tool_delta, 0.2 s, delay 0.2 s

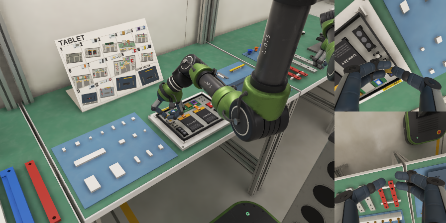R 704 600 1055, 0 100 0, -88 0 -48, 18, tips 0 -18 130, 12 17 131, -12 17 131. L 12 678 784, -7 100 0, -100 -7 2, 5, tips 0 11 130, 12 -7 129, -12 -16 132. Base. Camera 722, 1 64 77, 100 -2 0

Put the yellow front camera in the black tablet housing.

R500500500500500500499t500500500i500500500m500500500 L411413494501495561495t500497498i500500501m500505498 B500500500
